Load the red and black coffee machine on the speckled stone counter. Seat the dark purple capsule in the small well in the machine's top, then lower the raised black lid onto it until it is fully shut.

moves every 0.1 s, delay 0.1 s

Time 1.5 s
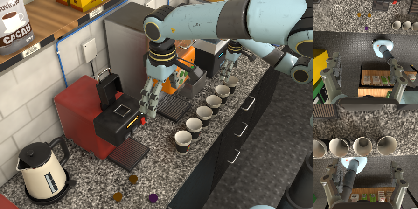C544 R583745557500600500557500582104e647705512 L499649408500600500557500582104e563568366

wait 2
L500501498
L498504495502500500500
L496507492503500501500
L494510489504500501500
R501499499 L492514487504500501500
L491518486505500502500
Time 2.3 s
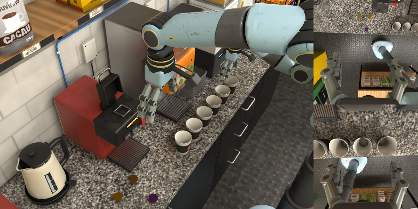C544 R583745557500600500557500582104e647705512 L497653404499600505557497582104e561573359

L491521485507500502500
L491525484508500503500
L491529484508499503500
L492532486509499503500
L492535489510500504500
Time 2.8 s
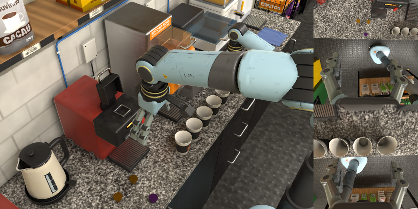C544 R583745557500600500557500582104e647705512 L492666397495598518557488581104e558588342

L493538492511500504500
L495540496512500505500
L497542500513499505500
L498543504513499506500
L499543507512499506500
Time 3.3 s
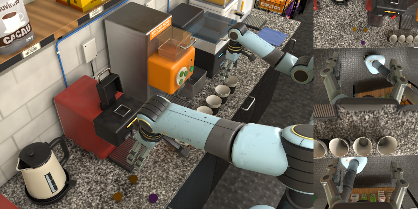C544 R583745557500600500557500582104e647705512 L489687394488591539558475577104e558617325

L500543512512499506500
L501542516512499507500e511563491
L503540520512499507500
L504537523512498507500
L504538522510498507500
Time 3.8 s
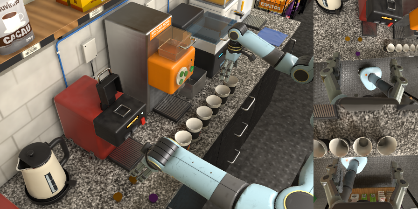C544 R583745557500600500557500582104e647705512 L490708402478579557561466571104e565652320

L502540516507498507500
L501547506502498506500
L501554496497498505500
L504558491493498504500
L508558491491498503500
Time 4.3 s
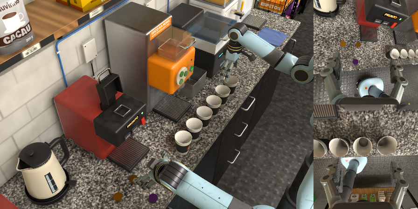C544 R583745557500600500557500582104e647705512 L491732406468573561562468571104e575680328

L511554493491499501500
L513548496492500500500
L513541498493501500500
L513535499494501500500
L512527499495500499500
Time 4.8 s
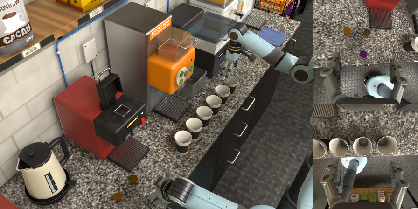C544 R583745557500600500557500582104e647705512 L496758404467580551563479575104e583694337

L509519500496500499500
L506511500
hold
L501501500
hold
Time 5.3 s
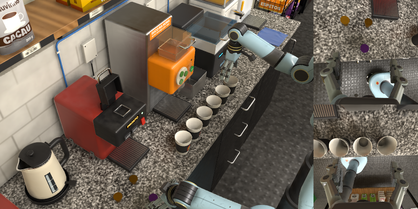C544 R583745557500600500557500582104e647705512 L499765404467582547563482575104e585697340

hold
L497505505497499499486
L494511510493498499472
L489518516490497498500
L487523518488496498474
L488527517487496498500
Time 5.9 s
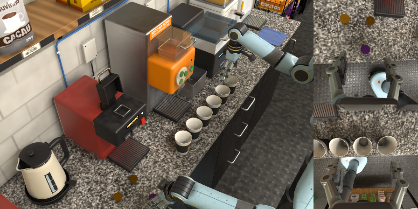C544 R583745557500600500557500582104e647705512 L497770407468586540561487578079e584703349

L491529515487496498493
L494527510490497498500
L497523507494498499488
L499518502
L500513501
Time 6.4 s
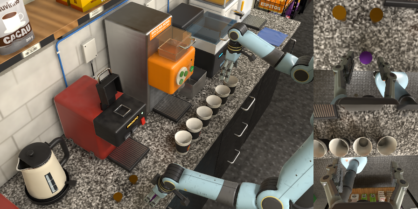C544 R583745557500600500557500582104e647705512 L492784414470593522557499582048e580709372

L500507499
L500502500
hold
L501500500500500500481
hold
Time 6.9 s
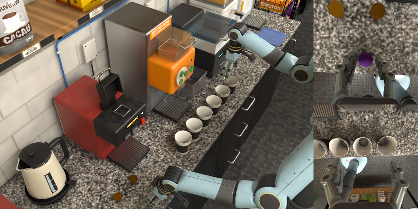C544 R583745557500600500557500582104e647705512 L492787414469593521557500583048e579709373

hold
hold
hold
hold
L500498500
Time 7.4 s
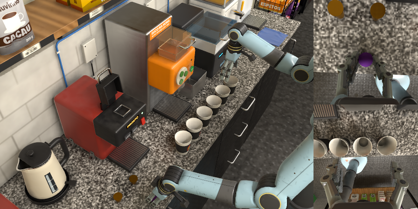C544 R583745557500600500557500582104e647705512 L492787414469593521557500582035e580709373

L500492500500500500490
L499484500
L499475500
L500471499
L501472500
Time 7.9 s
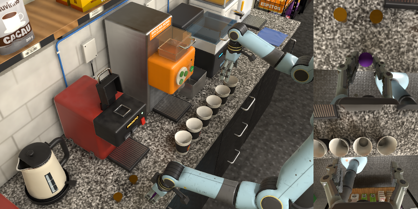C544 R583745557500600500557500582104e647705512 L492778414469593521556500583035e580708368

L500477500
L500487500
hold
hold
hold
L500487501
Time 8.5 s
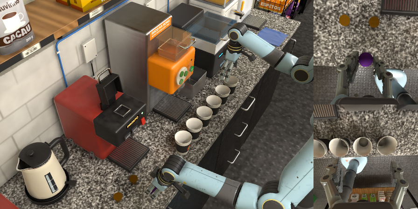C544 R583745557500600500557500582104e647705512 L492772414469593521557500582035e580708366

L500473501500498500500
L499458503
L499451506500497500500
L497446511500497500500
L496446516500497500500
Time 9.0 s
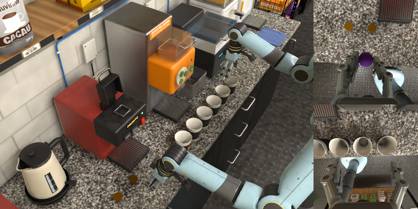C544 R583745557500600500557500582104e647705512 L492755416468593520553500585035e577705362

L493446520500497499500
L492448524500497499500
L490450529500497500500
L488453534500496500500
L485458538500496500500
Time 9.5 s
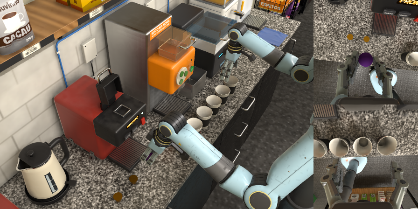C544 R583745557500600500557500582104e647705512 L488731426467593519549500587035e569703372

L484463541500497500500
L482469544500497500500
L480474546500497501500
L478481548500497501500
L476487549500497501500
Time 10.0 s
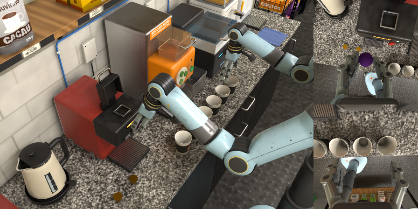C544 R583745557500600500557500582104e647705512 L479713447467593517544499590035e559695400

L475493546
L476498540500499501500
L480501529
L486502519
L493501509
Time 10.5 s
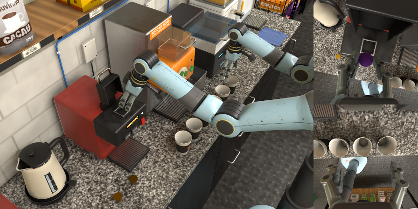C544 R583745557500600500557500582104e647705512 L467710469467593515542500591035e552679421

hold
hold
hold
hold
hold
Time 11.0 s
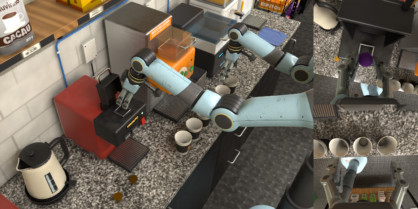C544 R583745557500600500557500582104e647705512 L466710472466593516541500591035e551676423

L495505502
L490509505
L490513505
L493515504
L497514502
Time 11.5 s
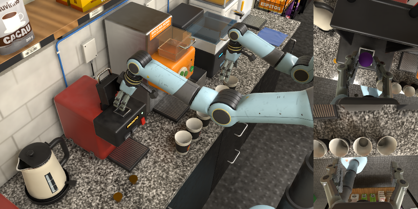C544 R583745557500600500557500582104e647705512 L462716473466593515541500591035e549672424

L499510501
L500508500
L500508499
L500505499
hold
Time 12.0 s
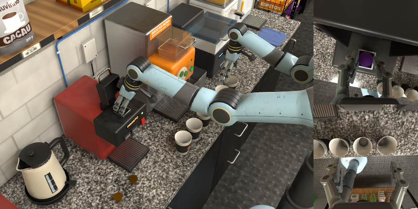C544 R583745557500600500557500582104e647705512 L461720474466593516541500591035e549672424

hold
L501501500500500500517
hold
hold
hold
L501495499501499500500
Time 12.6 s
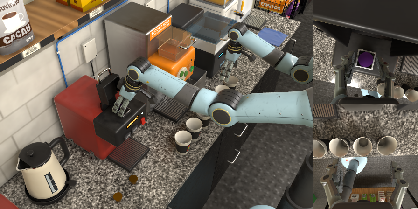C544 R583745557500600500557500582104e647705512 L461720474466593516541500591052e549672424

L502488498503496499500
L504482497505492498500
L505479497508488498500
L505478497509485498500
L504477498510484497500
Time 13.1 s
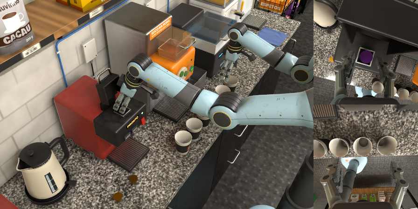C544 R583745557500600500557500582104e647705512 L463714473466592518532493595052e550675422

L503477498511484497491
L502477498511484497500
L501476499511483497489
L501476500511483497500
L500476501510484497491
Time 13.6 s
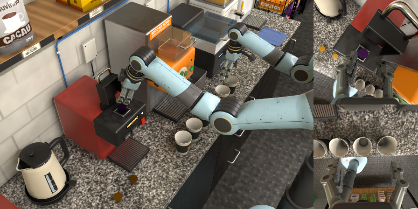C544 R583745557500600500557500582104e647705512 L464702472464590525502474596039e550677419

L499476501510484497500
L497476502511484498500
L496477503511484498500
L494478504511484497500
L492478505510484497500
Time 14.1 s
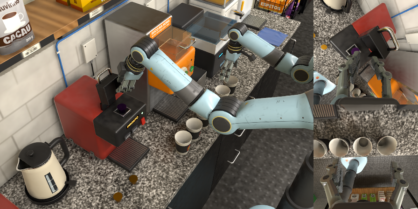C544 R583745557500600500557500582104e647705512 L463690473459586531474456586030e548675419

L490480506510484498500
L488481508511484498500
L486485509511483498500
L484488511511483498500
L483494511510485498500
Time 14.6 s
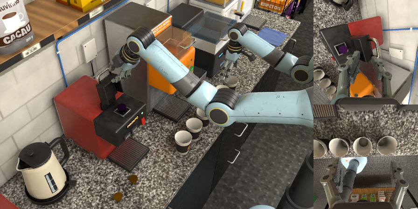C544 R583745557500600500557500582104e647705512 L456680477453581534446443562030e545667422

L484499511509486498500
L485507510507490499500
L487512509504495500500
L489515507
L492513506
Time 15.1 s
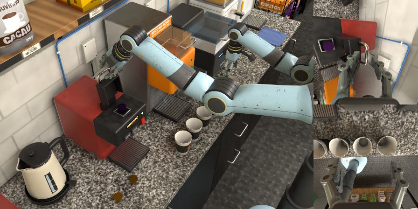C544 R583745557500600500557500582104e647705512 L449682482449579535435439545030e544660425

L495509504
hold
hold
hold
L501500500500500500478
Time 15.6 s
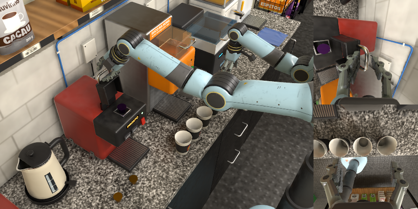C544 R583745557500600500557500582104e647705512 L446686484449579535435438545030e543657426

hold
hold
hold
hold
hold
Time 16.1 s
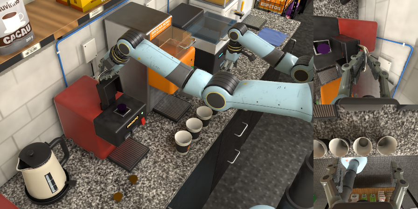C544 R583745557500600500557500582104e647705512 L446686484449579535435438545009e543657426

L501499499500500500497
hold
hold
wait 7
L506498495502500502500
L513498490503500504500
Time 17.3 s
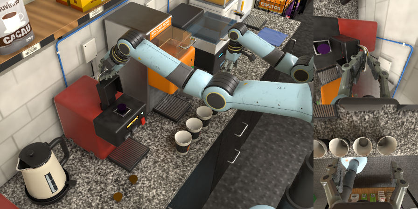C544 R583745557500600500557500582104e647705512 L446686484449579535436438545008e543658426

L521500485505500507500
L525503482506500508500
L528507481507500509500
L527510481507500509500
L527514481508500510500
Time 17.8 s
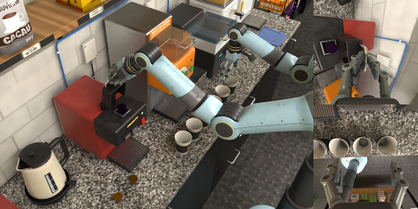C544 R583745557500600500557500582104e647705512 L456687477439568541445426539008e552683416

L526517482508500510500
L524521484507500509500
L522523486507500509500
L520526487507500510500
L518528489508500510500
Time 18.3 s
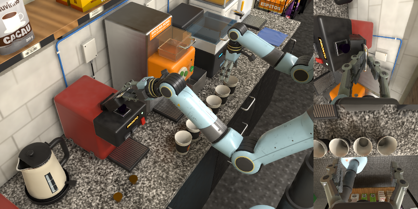C544 R583745557500600500557500582104e647705512 L469698468427547550461412527007e572706397

L515531490508500510500
L512532492507500510500
L509529494506500508500
L507525496505500507500
L505519497504500505500
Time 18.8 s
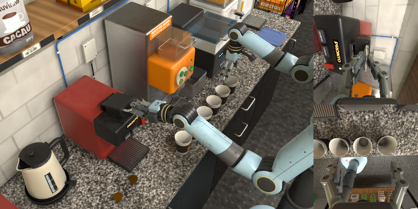C544 R583745557500600500557500582104e647705512 L474712465421529554476404516007e584712390

L504514498503500504500
L503510498502500503500
L503509498501500502500
L503506498
hold
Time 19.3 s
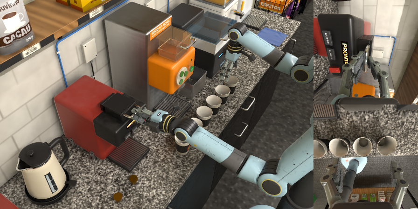C544 R583745557500600500557500582104e647705512 L474719465419519555485402510006e587713389

hold
L503502498499500499521
hold
hold
hold
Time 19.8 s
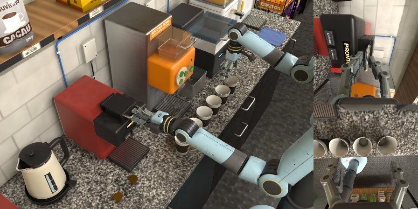C544 R583745557500600500557500582104e647705512 L475720464419519555484402511020e588714389

L500500500
hold
L504498497
L511496492
L521493486500500500510
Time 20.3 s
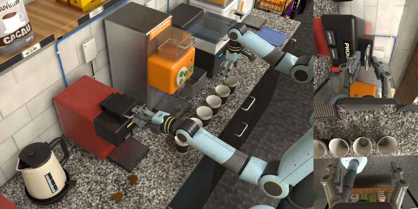C544 R583745557500600500557500582104e647705512 L477719463419520555484402511028e589714387

L529489481
L533486478500500500533
L534485477
L529486480501501500526
L521489486
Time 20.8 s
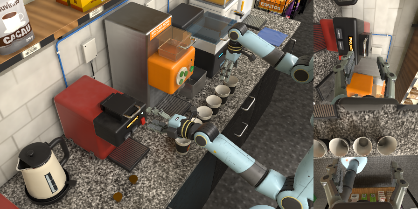C544 R583745557500600500557500582104e647705512 L492714453419520555483402512062e599716375

L511492492
L504496497
hold
hold
hold
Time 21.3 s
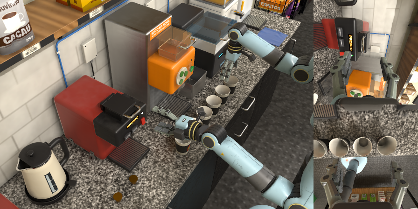C544 R583745557500600500557500582104e647705512 L496711450419520556483402511070e602715368

hold
hold
hold
hold
hold
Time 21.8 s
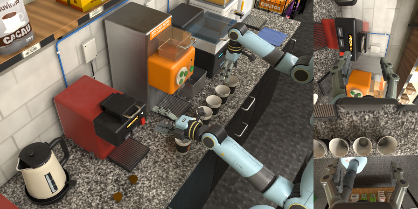C544 R583745557500600500557500582104e647705512 L496711450419520556484402511070e602715368

done
